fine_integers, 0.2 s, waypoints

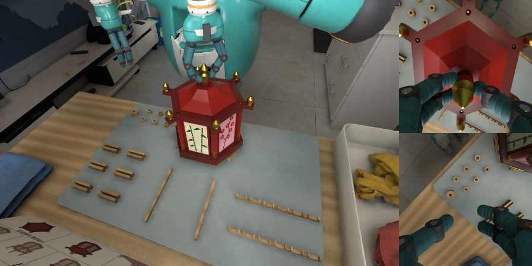R 327 -168 1048, 3 2 -100, 65 76 3, 30, tips 0 -24 145, 12 23 146, -12 23 147. L 355 105 1050, 0 0 -100, -51 86 0, 17, tips 0 17 146, 12 -17 147, -12 -17 146. Base. Camera 796 265 1340, -62 -27 -74, -33 94 -7
32657,-16783,104771,10787,29277,448,2992,0,-2399,14538,1152,2289,14636,-1151,2318,14674,35535,10539,104971,8325,-30253,54,1699,0,1698,14554,1151,-1693,14662,-1151,-1729,14588,0,0,0

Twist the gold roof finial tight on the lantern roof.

32643,-16831,104765,10788,29279,448,2988,0,-2321,14537,1152,2264,14632,-1152,2373,14654,35516,10530,104992,7851,-30372,45,302,0,601,14157,1151,-761,14387,-1152,-944,14338,-48,-12,-1
